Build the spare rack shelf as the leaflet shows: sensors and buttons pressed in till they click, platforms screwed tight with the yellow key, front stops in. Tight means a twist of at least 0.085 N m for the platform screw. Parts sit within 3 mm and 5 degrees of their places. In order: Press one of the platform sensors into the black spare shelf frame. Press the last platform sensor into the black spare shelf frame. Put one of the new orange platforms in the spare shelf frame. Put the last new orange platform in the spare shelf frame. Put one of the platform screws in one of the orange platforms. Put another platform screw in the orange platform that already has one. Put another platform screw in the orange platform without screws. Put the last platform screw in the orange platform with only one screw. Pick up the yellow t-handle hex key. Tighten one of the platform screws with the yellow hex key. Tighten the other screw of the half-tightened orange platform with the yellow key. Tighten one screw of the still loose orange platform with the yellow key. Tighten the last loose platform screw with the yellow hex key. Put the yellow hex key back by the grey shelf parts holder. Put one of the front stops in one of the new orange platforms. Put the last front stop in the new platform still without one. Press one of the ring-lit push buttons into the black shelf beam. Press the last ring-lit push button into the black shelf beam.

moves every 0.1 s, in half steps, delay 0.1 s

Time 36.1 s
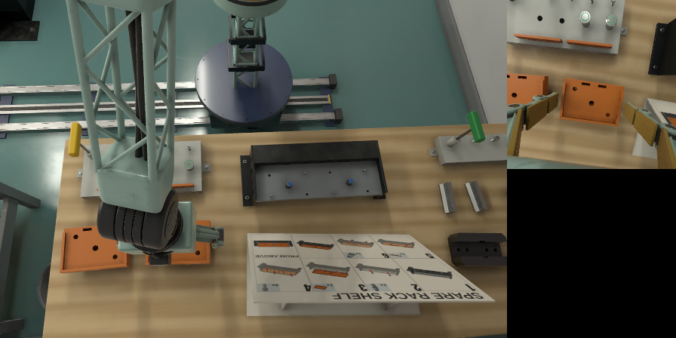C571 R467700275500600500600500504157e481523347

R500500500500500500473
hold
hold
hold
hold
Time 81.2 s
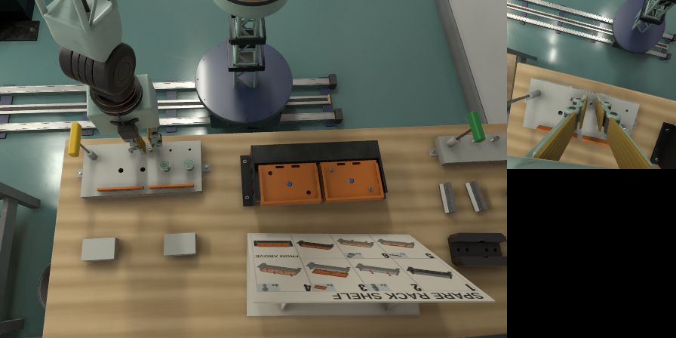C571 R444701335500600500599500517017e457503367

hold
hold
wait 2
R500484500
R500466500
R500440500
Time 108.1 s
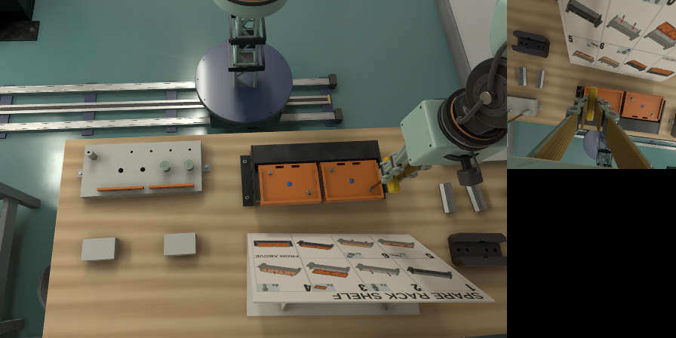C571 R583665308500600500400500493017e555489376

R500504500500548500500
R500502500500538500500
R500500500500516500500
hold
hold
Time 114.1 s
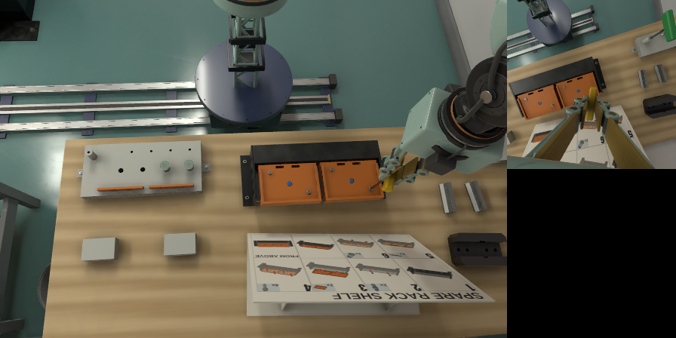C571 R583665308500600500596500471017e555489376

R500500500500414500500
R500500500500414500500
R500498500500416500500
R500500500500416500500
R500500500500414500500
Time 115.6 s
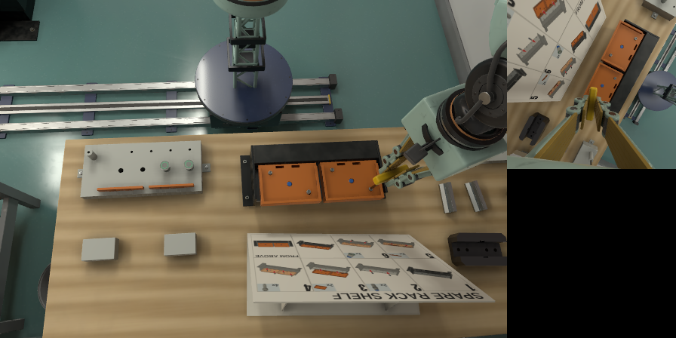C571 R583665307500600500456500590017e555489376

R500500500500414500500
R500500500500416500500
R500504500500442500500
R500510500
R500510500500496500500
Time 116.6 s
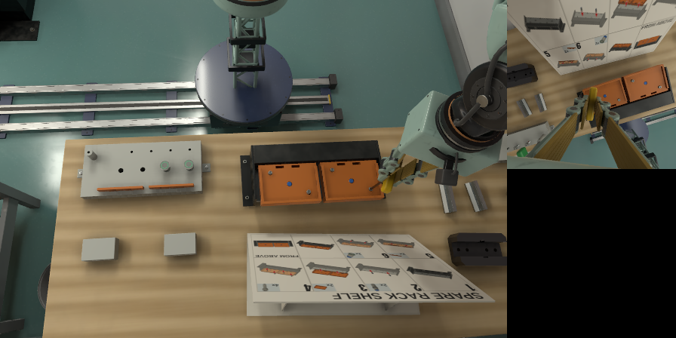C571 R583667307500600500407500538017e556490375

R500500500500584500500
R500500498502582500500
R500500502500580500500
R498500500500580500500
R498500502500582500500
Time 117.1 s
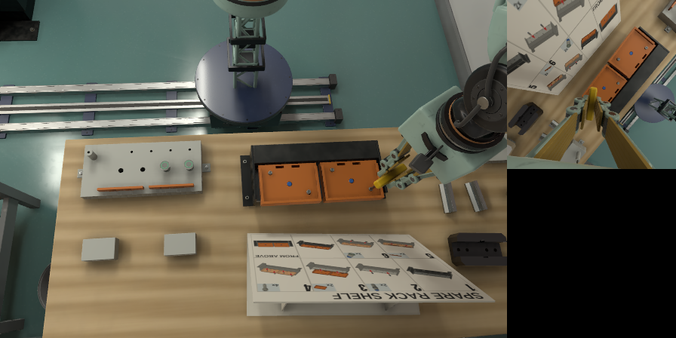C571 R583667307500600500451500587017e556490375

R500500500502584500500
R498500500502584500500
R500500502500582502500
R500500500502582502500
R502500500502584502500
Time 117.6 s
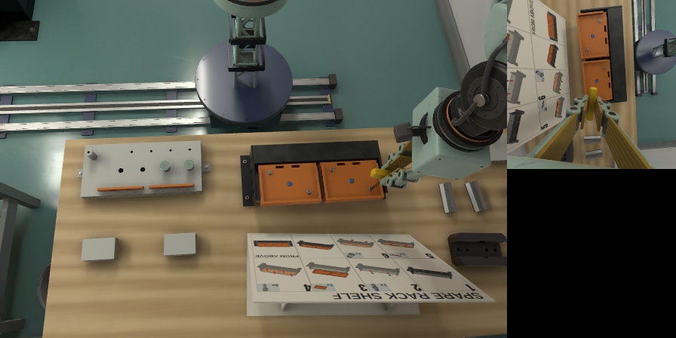C571 R583667307500600500524500597017e555489376

R498500500502584500500
R498500502500584500500
R498500502500584500500
R502500500502584502500
R500500500502582502500
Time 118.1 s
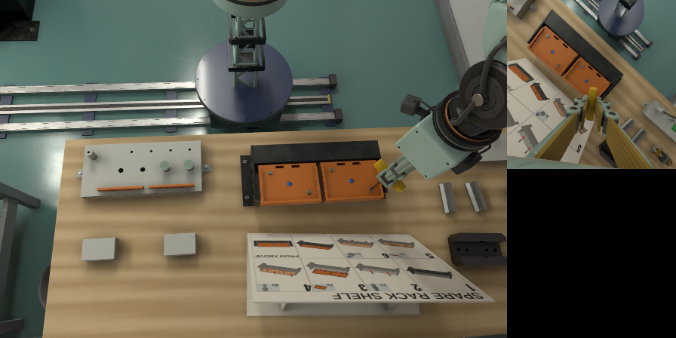C571 R583667308501600500584499554017e555489375

R498500502500582500500
R500500502500584500500
R500500500502584500500
R502500500502582502500
R502500502500582502500
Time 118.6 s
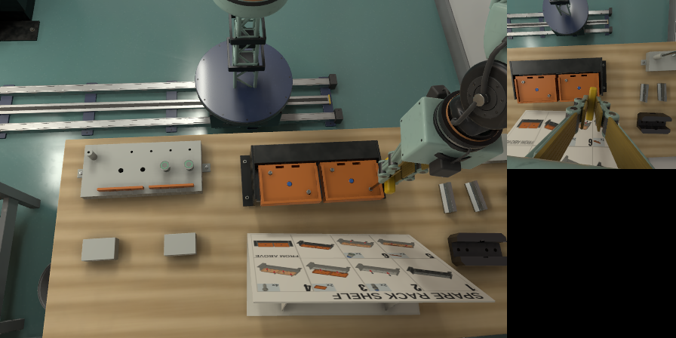C571 R583667307500600500598500482017e555490375

R500500502500584500500
R498500500502584498500
R498500498504584499500
R500500500502584500500
R502500500502584502500
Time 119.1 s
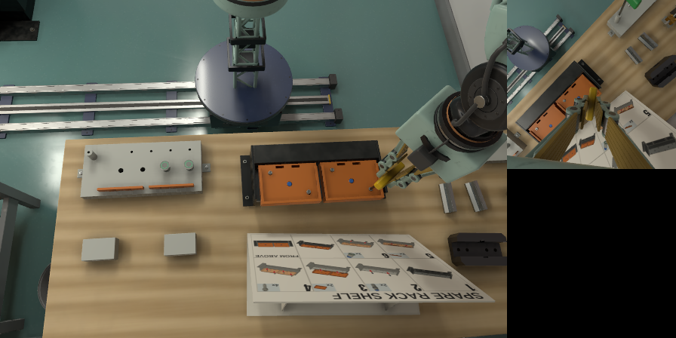C571 R583667308501600501559500420017e555490375

R502500502500582502500
R500500502500584500500
R498500502500584498500
R498500500502584498500
R500500500502584500500
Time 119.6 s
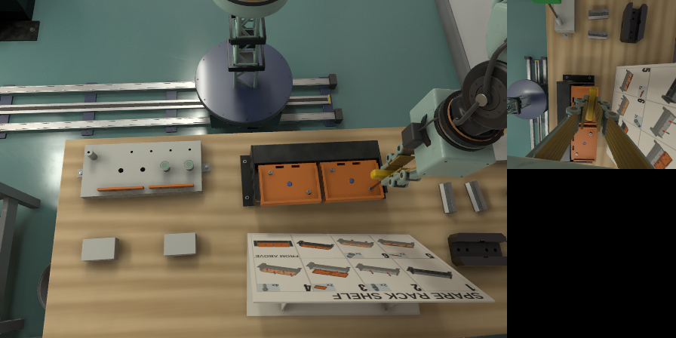C571 R583667308501600500488500401017e555490375

R500500500502582502500
R500500500502582502500
R502500500502578502500
R502494500502546502500
R500488500502504500500
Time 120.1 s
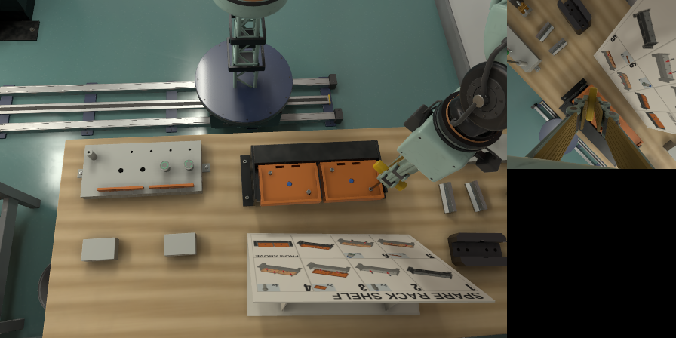C571 R583667307501600500424501435017e555490375

R499488504500460500500
R498494502500432498500
R502500500500418500500
R500500498500414500500
R500500498500416500500
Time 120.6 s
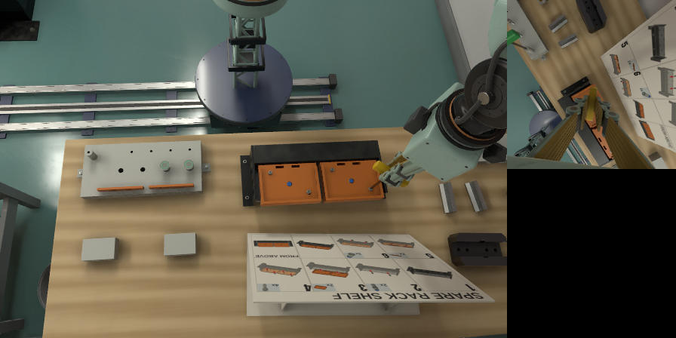C571 R583665308500600501450501413017e555489376

R500500500500416500500
R500500500500416500500
R500500502498416500500
R500500500500416500500
R500498500500414500500
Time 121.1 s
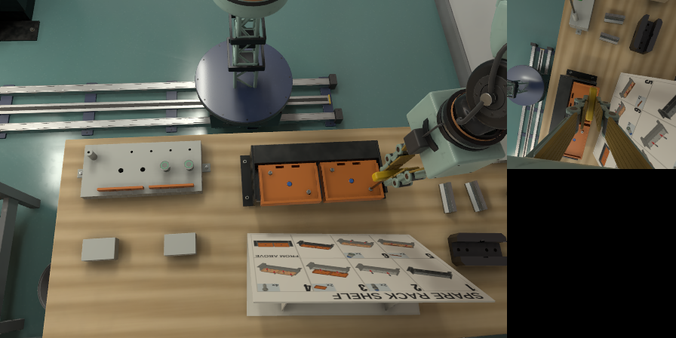C571 R583665308500600500524500403017e555489376

R500500500500414500500
R500500500500416500500
R500500500500416500500
R500500500500414500500
R498500500500414500500
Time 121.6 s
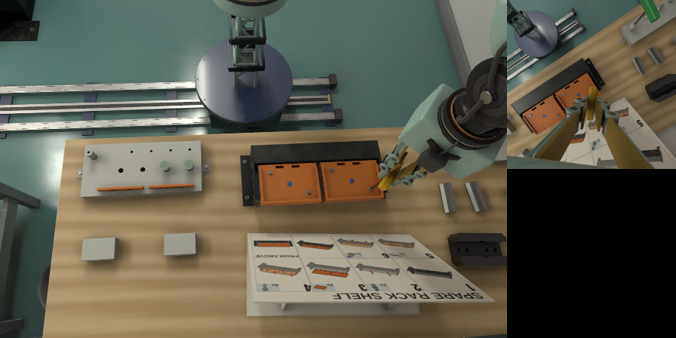C571 R583665308500600500585500447017e555489376

R498498500500414500500
R500498500500414500500
R500500500500414500500
R500500500500416500500
R500500498500416500500
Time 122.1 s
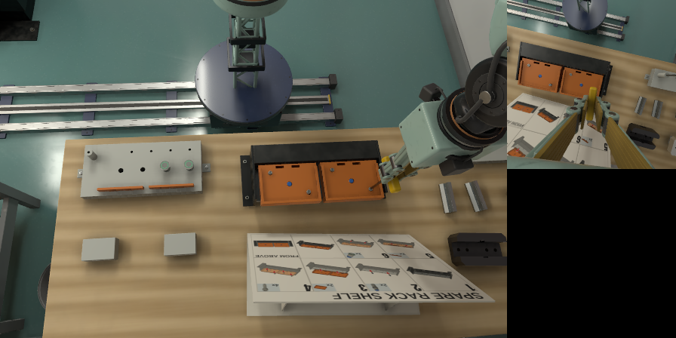C571 R583665308500600500597500522017e555489376

R500500498500414500500
R500500500500414500500
R500500500500414500500
R500500500500414500500
R500500500500416500500
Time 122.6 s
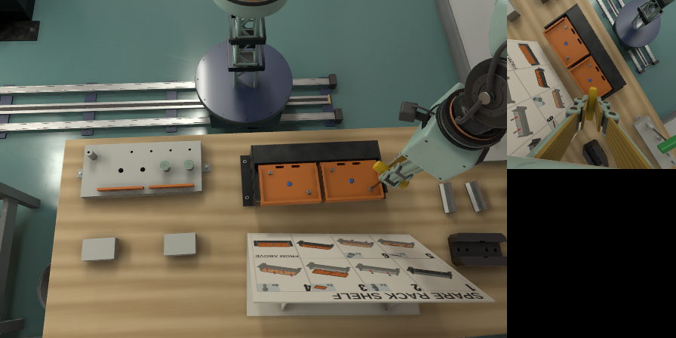C571 R583665308500600500554500584017e555489376

R500500500500416500500
R500498500500414500500
R500498500500414500500
R500500500500414500500
R500500500500416500500
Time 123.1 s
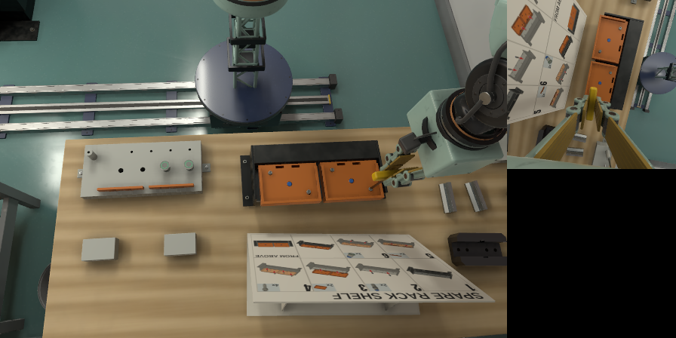C571 R583665308500600500480500598017e555489376

R502500500500416500500
R502500500500414500500
R500500500500414500500
R500502500500422500500
R500506500500452500500
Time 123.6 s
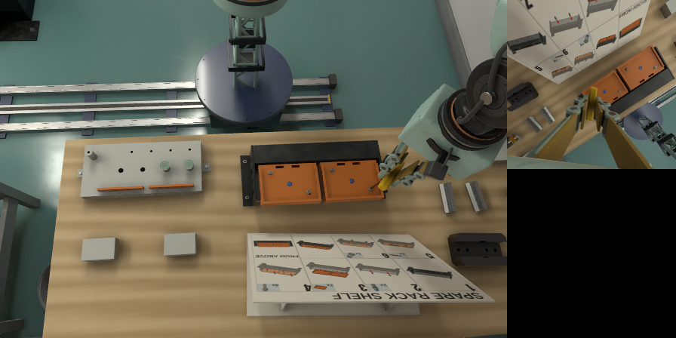C571 R583665308500600500417500556017e555489376

R500510500
R500510500
hold
hold
R500500500502534500500
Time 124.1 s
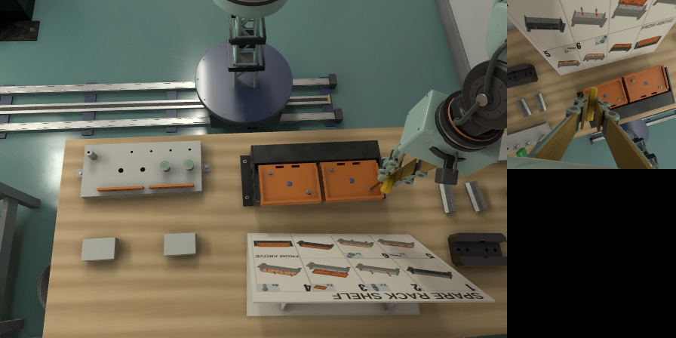C571 R583667308500600499407500537017e556490376

R500500498502566500500
R500500500500584500500
R500500500500584500500
R500500500500584500500
R498500498502582498500
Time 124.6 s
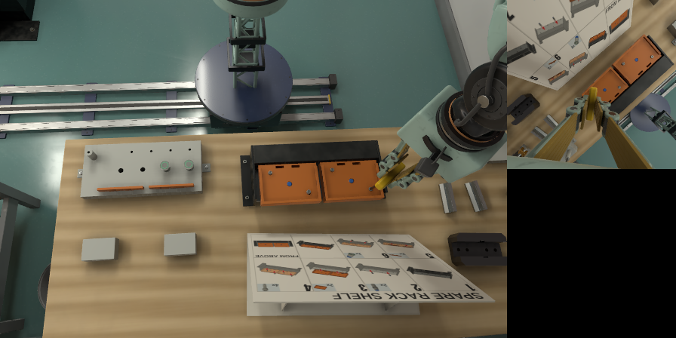C571 R583667307500600500439500579017e556490376

R498500500502582498500
R500500502500582500500
R499500504498582502500
R500500502500582502500
R500500500502582500500
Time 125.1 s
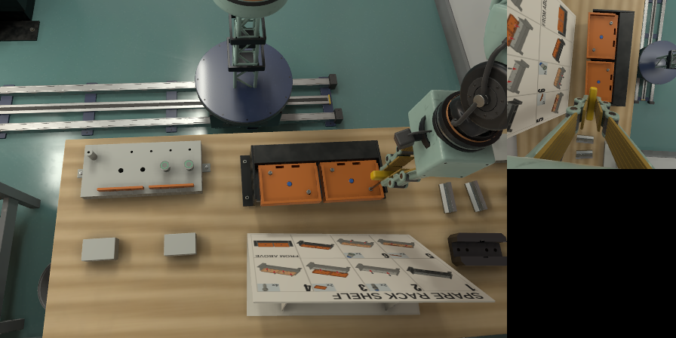C571 R583667308500600499509501600017e556490376

R498500498504582499500
R498500500502582498500
R500500502500584500500
R502500502500584502500
R502500500501582504500
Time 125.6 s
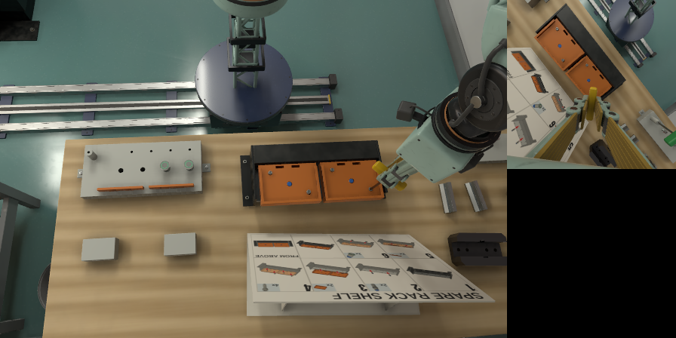C571 R583667307501600500575499567017e555490375

R500500500502582500500
R498500502500584498500
R498500502500584498500
R500500498504584501500
R502500498504582503500
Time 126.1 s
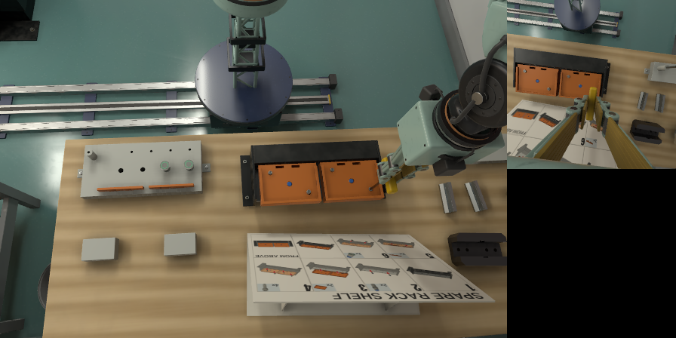C571 R583667308501600499600499497017e555489375

R500500502500582502500
R499500504498582502500
R500500502500584500500
R502500500502584500500
R500500500502584500500
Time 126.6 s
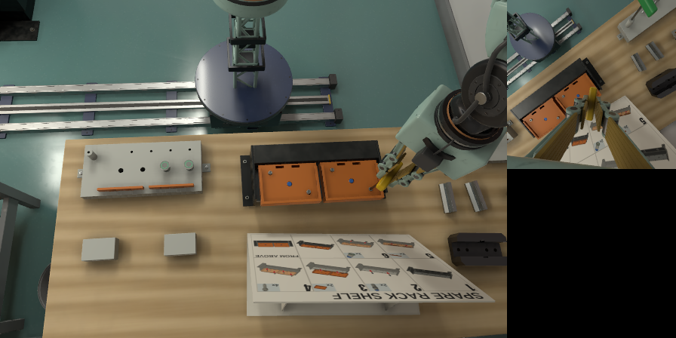C571 R583667308500600500571500430017e556490376

R500500502500584500500
R500500498502584500500
R500500500502582500500
R500500500502582500500
R498500502500582500500
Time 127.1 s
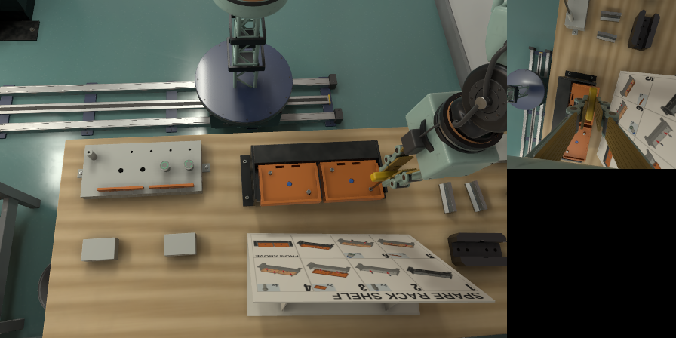C571 R583667307500600501504501400017e556490375

R498500502500584500500
R500500500502584502500
R502500500501584504500
R500500500502578502500
R500494500502546500500
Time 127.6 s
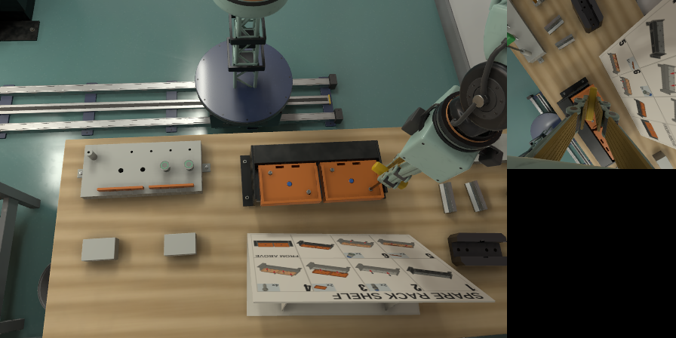C571 R583667308500600500434500425017e555490375

R500488500502504500500
R500488500502460500500
R500496500500432500500
R500500500500418500500
R500500500500416500500
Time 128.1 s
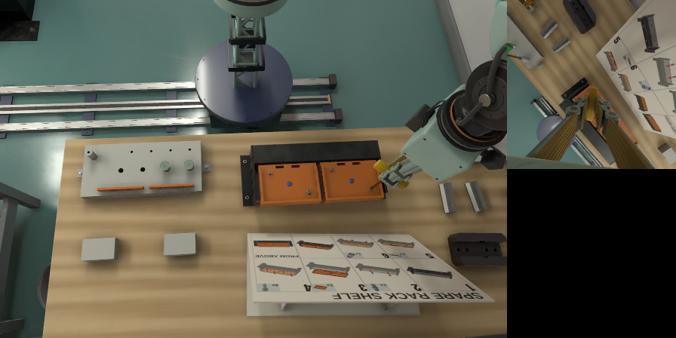C571 R583665308500600501438501421017e555489376

R500498500500416500500
R500500502498416500500
R500500502498416500500
R500500500500414500500
R500500500500414500500
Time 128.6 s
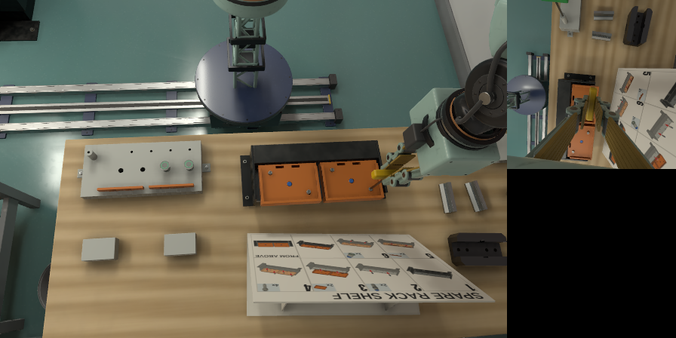C571 R583666308500600500510500400017e555489376

R500500498502416500500
R500498500500416500500
R500498500500416500500
R500500500500414500500
R500500500500414500500
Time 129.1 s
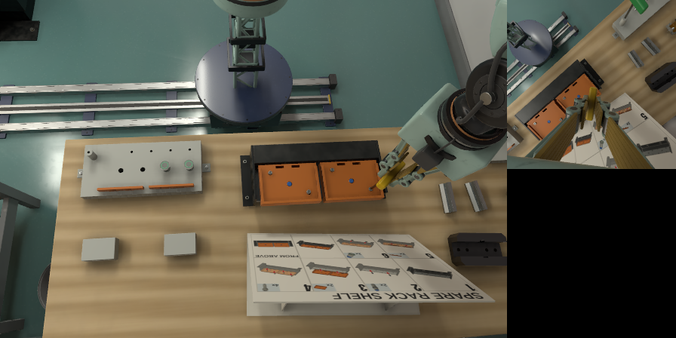C571 R583665308500600500576500435017e555489376

R500500500500414500500
R500500500500416500500
R500500500500414500500
R500500498500414500500
R500500500500414500500
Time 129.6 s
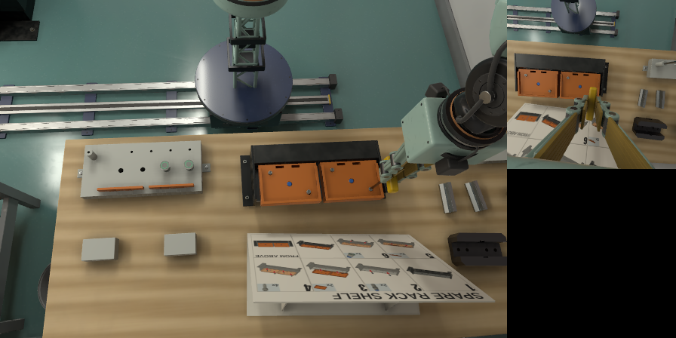C571 R583665308500600500600500507017e555489376

R500498500500416500500
R500500500500416500500
R498500500500414500500
R498500500500414500500
R500500500500414500500
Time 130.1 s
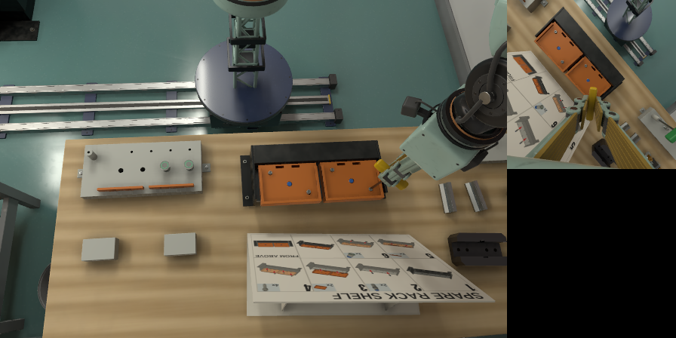C571 R583666308500600500566500575017e555489376

R502500498500416500500
R500500498500416500500
R500500500500414500500
R500500500500414500500
R500500500500414500500
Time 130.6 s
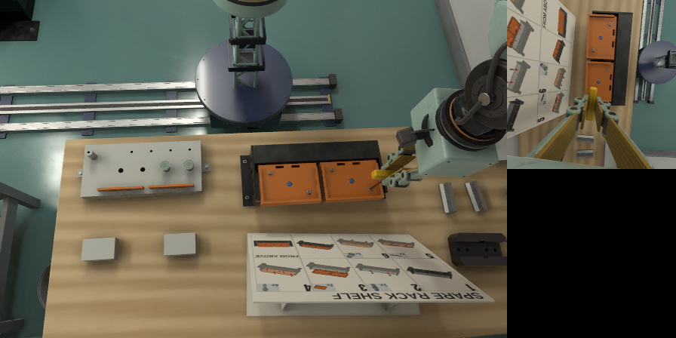C571 R583666307500600500495500600017e555489376

R500498500500414500500
R500498500500414500500
R502500500500416500500
R502500500500416500500
R500502500500422500500
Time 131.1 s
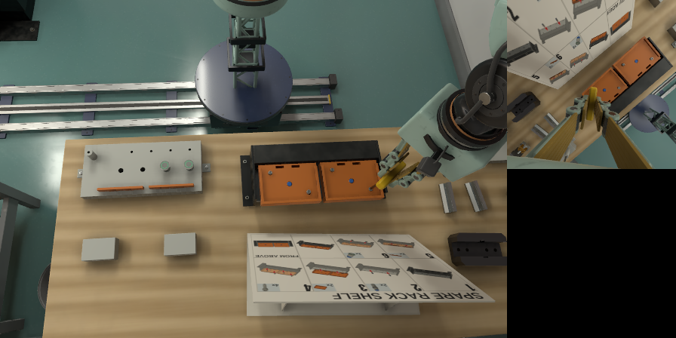C571 R583665307500600500426500568017e555489376

R500506500500452500500
R500512500
R500510500500498500500
hold
hold
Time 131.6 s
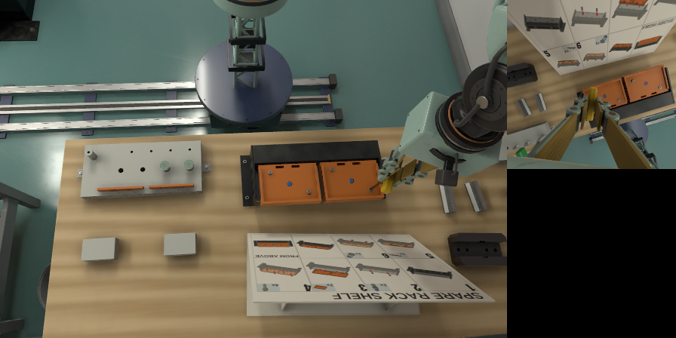C571 R583667307500600500407500537017e556490375

hold
R500500500500534500500
R500500500500568500500
R500500500500584500500
R500500498502582500500
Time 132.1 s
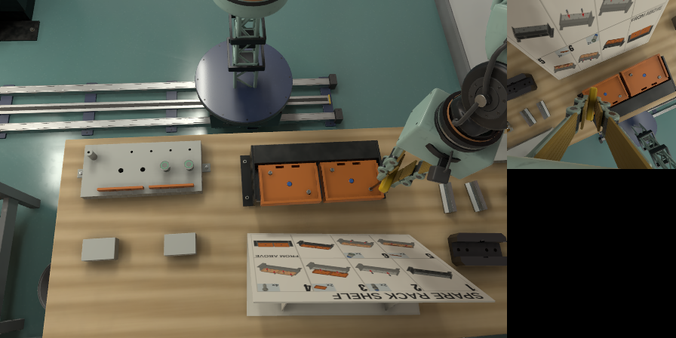C571 R583667308500600500418500557017e556490375

R500500500500582500500
R500500500500582500500
R500500502500582500500
R500500502500582500500
R500500500502584500500
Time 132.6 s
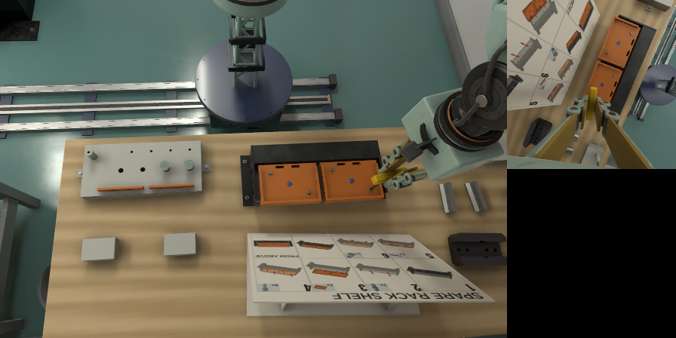C571 R583667307500600500478500598017e556490375

R500500500502584500500
R498500500502582498500
R498500502500582498500
R500500502500584500500
R500500500502584502500
